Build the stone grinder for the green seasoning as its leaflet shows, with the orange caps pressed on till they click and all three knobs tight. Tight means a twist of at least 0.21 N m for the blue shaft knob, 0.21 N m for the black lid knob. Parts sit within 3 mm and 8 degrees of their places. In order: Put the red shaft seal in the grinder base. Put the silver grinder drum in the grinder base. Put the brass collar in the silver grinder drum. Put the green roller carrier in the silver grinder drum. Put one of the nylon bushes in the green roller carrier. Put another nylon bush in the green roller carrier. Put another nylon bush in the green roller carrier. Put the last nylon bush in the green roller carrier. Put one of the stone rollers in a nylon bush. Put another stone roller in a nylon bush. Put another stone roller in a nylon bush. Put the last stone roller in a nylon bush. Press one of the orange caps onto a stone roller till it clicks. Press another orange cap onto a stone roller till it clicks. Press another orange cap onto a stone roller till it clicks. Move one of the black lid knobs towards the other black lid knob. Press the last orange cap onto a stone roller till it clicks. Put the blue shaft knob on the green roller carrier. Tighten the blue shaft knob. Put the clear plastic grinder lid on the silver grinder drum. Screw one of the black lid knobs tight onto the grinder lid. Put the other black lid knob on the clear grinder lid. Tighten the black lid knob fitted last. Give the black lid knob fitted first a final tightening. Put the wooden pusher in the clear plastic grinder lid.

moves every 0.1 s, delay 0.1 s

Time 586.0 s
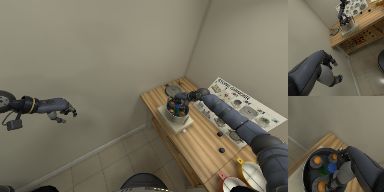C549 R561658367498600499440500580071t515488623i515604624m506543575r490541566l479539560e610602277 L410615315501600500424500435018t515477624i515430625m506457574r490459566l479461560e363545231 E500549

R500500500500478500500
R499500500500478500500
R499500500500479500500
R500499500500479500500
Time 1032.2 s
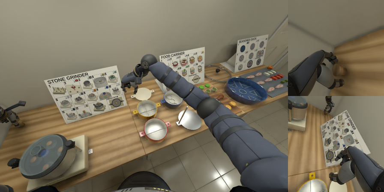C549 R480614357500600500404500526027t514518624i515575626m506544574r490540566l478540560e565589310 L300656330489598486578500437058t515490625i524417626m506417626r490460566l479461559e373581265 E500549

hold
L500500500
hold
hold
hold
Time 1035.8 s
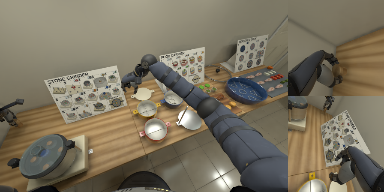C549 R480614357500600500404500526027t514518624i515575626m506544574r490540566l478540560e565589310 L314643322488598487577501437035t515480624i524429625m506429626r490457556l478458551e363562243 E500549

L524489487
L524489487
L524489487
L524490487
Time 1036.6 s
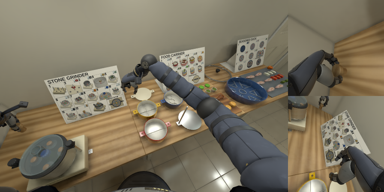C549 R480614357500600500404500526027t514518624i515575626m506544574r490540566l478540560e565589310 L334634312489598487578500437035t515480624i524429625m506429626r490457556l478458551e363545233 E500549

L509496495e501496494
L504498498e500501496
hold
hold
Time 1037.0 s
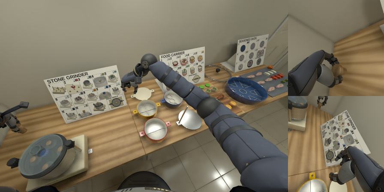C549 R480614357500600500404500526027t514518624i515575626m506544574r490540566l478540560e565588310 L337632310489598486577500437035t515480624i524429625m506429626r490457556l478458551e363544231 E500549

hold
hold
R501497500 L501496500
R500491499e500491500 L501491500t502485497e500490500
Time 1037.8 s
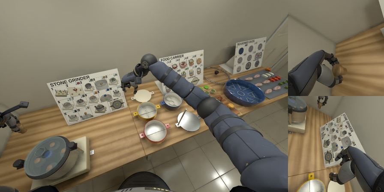C549 R480614357500600500404500526027t514518624i515575626m506544574r490540566l478540560e565590310 L337632310489598486578500437035t515480624i524429625m506429626r490457556l478458551e363545231 E500549

R500475500e500477501 L501476500e500477500
R500480500e500479500 L501479500e500479500
R500479500e500479500 L500479500e500479500
R500480500e500480500 L500480500e500480500
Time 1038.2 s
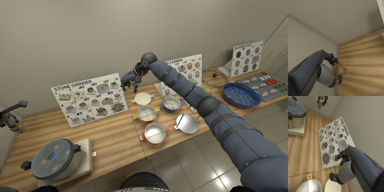C549 R480613357500600500404500526027t514518624i515575626m506544574r490540566l478540560e565589310 L337631310489598486578500437035t515480624i524429625m506429626r490457556l478458551e363544231 E500549

R500480500e500481500 L500480499e500480500
R501482499e500482500 L500482500e500481500
R501481500e500481500 L500481500e500482500
R501482500e500481500 L501481500e500482500
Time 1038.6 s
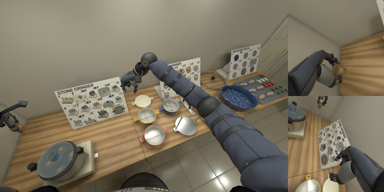C549 R481612357500600500404500526027t514518624i515575626m506544574r490540566l478540560e565589310 L337631310489598486578500437035t515480624i524429625m506429626r490457556l478458551e363544231 E500549

R500481500e500481500 L501480500e500480500
R500481500e500481500 L500481500e500481500
R500481500e500481500 L500481500e500481500
R500482499e500482499 L500482500e500482500
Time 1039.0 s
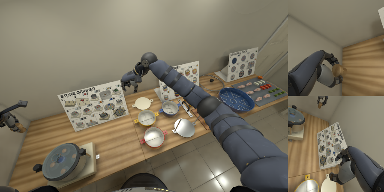C549 R481612357500600500404500526027t514518624i515575626m506544574r490540566l478540560e565589310 L337631310489598486578500437035t515480624i524429625m506429626r490457556l478458551e363544231 E500549

R500486499e500483498 L500486500e500483502
R500492500e500489499 L500492500e500489502
hold
hold
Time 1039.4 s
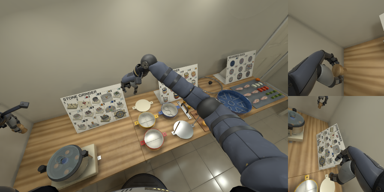C549 R480614357500600500404500526027t514518624i515575626m506544574r490540566l478540560e565588310 L337633310489598486577500437035t515480624i524429625m506429626r490457556l478458551e363544231 E500549

hold
hold
hold
R501499499 L501499500t500485497i500507499
R503500500 L502499502 B500500501
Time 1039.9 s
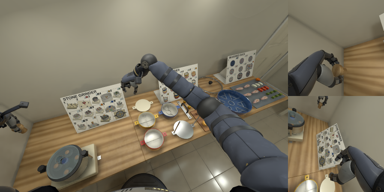C549 R480614357500600500404500526027t514518624i515575626m506544574r490540566l478540560e565588310 L337632310489598486577500437035t515480624i524429625m506429626r490457556l478458551e363544231 E500549

B500500503
R502500501500501500500 L502500502500501500500 B500500506
R502499500 L502500503 B500500508
R504499500 L503500505500501500500 B500500510
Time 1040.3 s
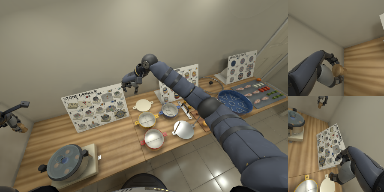C549 R481614358500600500404500527027t514518624i515575626m506544574r490540566l478540560e566588310 L338632311489598486577500436035t515480624i525429626m506429626r490457556l478458551e363544231 E500549

R507499500500501500500 L504499507500501500500 B500500511
R509500501500502500500 L506499510500502500500 B500500512
R511500501500502500500 L508499512500502500500 B500500514
R513500501500502500500 L509500513500502500500 B500500516
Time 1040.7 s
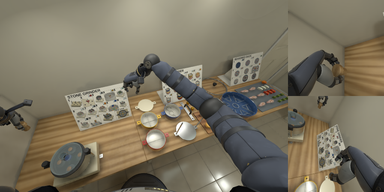C549 R484614358500600500404500529027t514518624i515575626m506544574r490540566l478540560e568589309 L339632314489598487576500435035t515480624i525429626m506429626r490457556l478458551e363547233 E500549

R513500501500503500500 L510500515500503500500 B500500517
R515500501500503500500 L511500517500503500500 B500500518
R516500501500503500500 L512500518500503500500 B500500519
R518500501500504500500 L514499519501504500500 B500500520
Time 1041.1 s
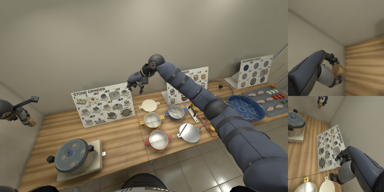C549 R491614359500600500406500533027t514518624i515575626m506544574r490540566l478540560e574590308 L344633321488598487573499432035t515480624i525429626m506429626r490457556l478458551e363553237 E500549

R519499501500504500500 L515499520501504500500 B500500521
R520499501499504500500 L516499520500504500500 B500500522
R521500500499504500500 L516500521500504500500 B500500523
R521500500500504500500 L517500522500504500500 B500500523
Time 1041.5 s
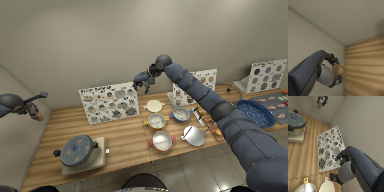C549 R498614359500600500408500538027t514518624i515575626m506544574r490540566l478540560e579591306 L350632329488599488569500428035t515480624i525429626m506429626r490457556l478458551e363558241 E500549

R522500500500504500500 L519500523500505501500 B500500524
R523500499500505500500 L520499523500505501500 B500500524
R523500498500505500500 L520500523500504500500 B500500524
R524500498500505500500 L521500523500505500500t502485497 B500500524
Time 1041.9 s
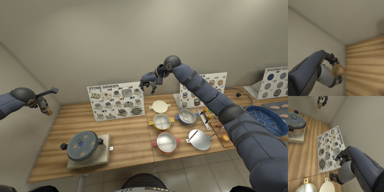C549 R507614359500600500410500544027t514518624i515575626m506544574r490540566l478540560e587592303 L357632339486598489564500423035t515480624i525429626m506429626r490457556l478458551e365566248 E500549

R524500498500504500500 L522499523500505500500 B500500524
R523500498500504500500 L522499522501505500500e508511520 B500500524
R523499497500505500500 L523500522501505500500e508509520 B500500524
R523500496499505500500 L522500521500504500500 B500500523
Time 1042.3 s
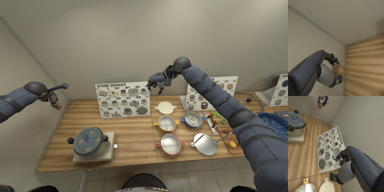C549 R517614358500600500414500550027t514518624i515575626m506544574r490540566l478540560e595592298 L367633349486598490558500419035t516480624i525429626m506429626r490457556l478458551e368572257 E500549

R523500496499505499500 L523500520500504500500 B500500522
R523500497500504500500 L523499520500505500500 B500500521
R522500496500504500500 L522500519500505500500 B500500521
R521500495500504500500 L521499518500504500500 B500500520
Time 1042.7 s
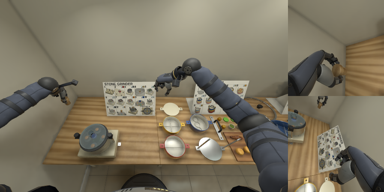C549 R527614357500600500417500556027t514518624i515575626m506544574r490540566l478540560e602592293 L376632358485598491553500415035t516480624i525429626m506429626r490457556l478458551e372577265 E500549

R520500495500504500500 L521500516501504500500 B500500518
R519500495500504500500 L521500516501504500500 B500500517
R518500496500504500500 L520500515500504500500 B500500516
R516500496500503500500 L518499513500504500500 B500500514
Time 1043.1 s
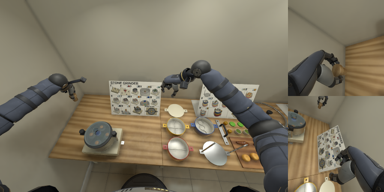C549 R536614355500600500421500561027t514518624i515575626m506544574r490540566l478540560e609592288 L385632366485598492547500412035t516480624i525429626m506429626r490457556l478458551e377580272 E500549

R515500496500503500500 L517499512500503500500 B500500513
R514499495500503500500 L515500511500502500500 B500500511
R512499496499503500500 L514500509500503500500 B500500510
R510500496 L513499508 B500500508
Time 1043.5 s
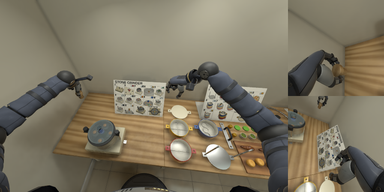C549 R543614353500600500425500566027t514518624i515575626m506544574r490540566l478540560e614591283 L394633372484598492543500410035t516480624i525429626m506429626r490457556l478458551e381583278 E500549

R509500497500502500500 L510499507500502500500 B500500506
R508500498 L509500506 B500500504
R506500498500501500500 L508500504501501500500
R505500498500501500500 L506500503501501500500
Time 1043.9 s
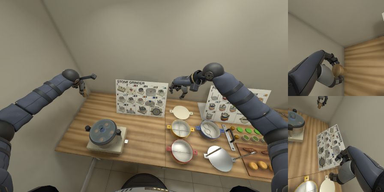C549 R547614352500600500426500568027t514518624i515575626m506544574r490540566l478540560e616590281 L397632375484598493540500408035t516480624i525429626m506429626r490457556l478458551e384583281 E500549

R504500498 L504500502500501500500
R503500498500501499500 L503499502
hold
R500500500500500500500
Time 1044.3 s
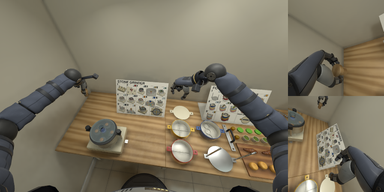C549 R548614351500600500427500569027t514518624i515575626m506544574r490540566l478540560e617590280 L400632376484598493539500408035t516480624i525429626m506429626r490457556l478458551e385584282 E500549

hold
hold
L502500497500501500500
L505500493
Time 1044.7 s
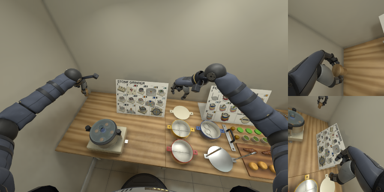C549 R549614351500600500427500569027t514518624i515575626m506544574r490540566l478540560e617590280 L400632376484598493539500408035t516480624i525429626m506429626r490457556l478458551e385584282 E500549

L509500487500502500500i498508498
L512501482500504500500
L514501478500505500500
L516500476500505500500
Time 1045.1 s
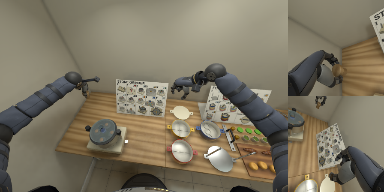C549 R548614351500600500427500569027t514518624i515575626m506544574r490540566l478540560e617590280 L404633370483598494535500406035t516480624i524429625m506429626r490457556l478458551e382584279 E500549

L517500475500505500500
L517501475499505500500
L516500475499505500500
L516501475499505499500
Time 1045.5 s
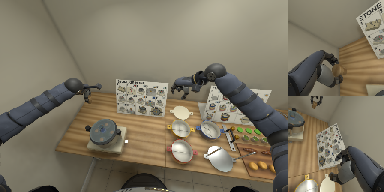C549 R548614351500600500427500569027t514518624i515575626m506544574r490540566l478540560e617590280 L412633358483598496526500404035t516480624i524429625m506429626r490457556l478458551e378584272 E500549

L516501475500505499500
L516501474500506500500
L516500474500506500500
L517501474499505500500e494495492
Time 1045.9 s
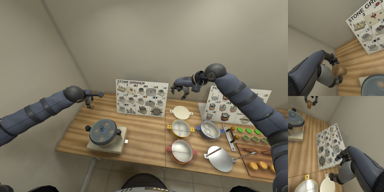C549 R548614351500600500427500569027t514518624i515575626m506544574r490540566l478540560e617590280 L418633348483598497519501402035t516480624i524429625m506429626r490457556l478458551e375583268 E500549

L517501474499505500500t500485497m500507498
L517501475500505500500
L517502475499505500500
L517502475499505500500
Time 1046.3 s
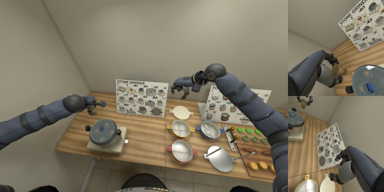C549 R548614351500600500427500569027t514518624i515575626m506544574r490540566l478540560e617590280 L426634337483598498512500401035t515480624i524429625m506429626r490457556l478458551e373582264 E500549

L516503476500506500500
L515504476500506500500
L514505478500505500500
L513506482499505500500
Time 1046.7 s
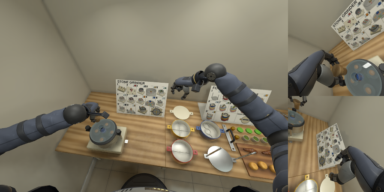C549 R548614351500600500427500569027t514518624i515575626m506544574r490540566l478540560e617590280 L432635327482598500503500400035t515480624i524429625m506429626r490457556l478458551e372582261 E500549

L510505487499504499500
L506502492
L502501496500501500500
hold
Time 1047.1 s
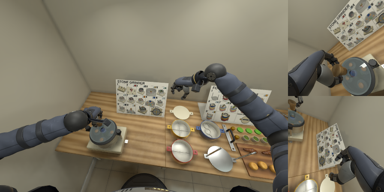C549 R548614351500600500427500569027t514518624i515575626m506544574r490540566l478540560e617590280 L436637322483599500499500400035t515480624i524429625m506429626r490457556l478458551e372583260 E500549

L500500499
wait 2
L500501500
hold
L500502500
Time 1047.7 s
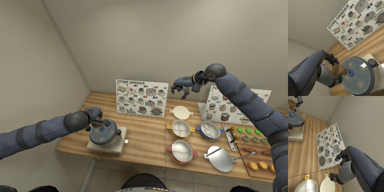C549 R548614351500600500427500569027t514518624i515575626m506544574r490540566l478540560e617590280 L436637322483598500498500400035t515480624i524429625m506429626r490457556l478458551e372584259 E500549

L500503500
L499505500
L499505500
L499505500
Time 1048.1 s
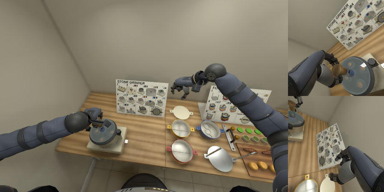C549 R548614351500600500427500569027t514518624i515575626m506544574r490540566l478540560e617590280 L436639322483598500498500400035t515480624i524429625m506429626r490457556l478458551e372584259 E500549

L499505499
L499506499
L499506500
L500505500
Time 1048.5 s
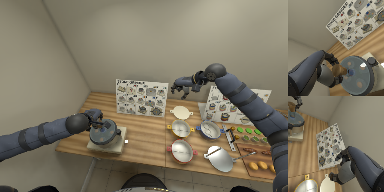C549 R548614351500600500427500569027t514518624i515575626m506544574r490540566l478540560e617590280 L435641321483598500498500400035t515480624i524429625m506429626r490457556l478458551e372584258 E500549

L500505500
L500505500
L500505500
L500505499
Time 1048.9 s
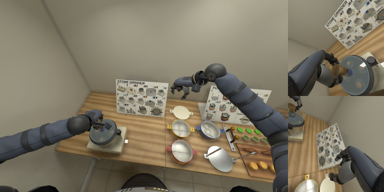C549 R548614351500600500427500569027t514518624i515575626m506544574r490540566l478540560e617590280 L435644322483598500498500400035t515480624i524429625m506429626r490457556l478458551e373586258 E500549

L500505499
L500505499
L500505500
L500505500
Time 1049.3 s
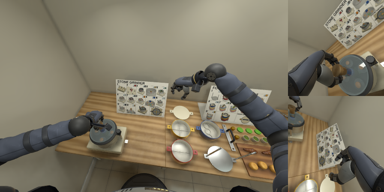C549 R548614351500600500427500569027t514518624i515575626m506544574r490540566l478540560e617590280 L435646321483598500498500400035t515480624i524429625m506429626r490457556l478458551e373586258 E500549

L500506500
L500506500
L500505500
L500505500
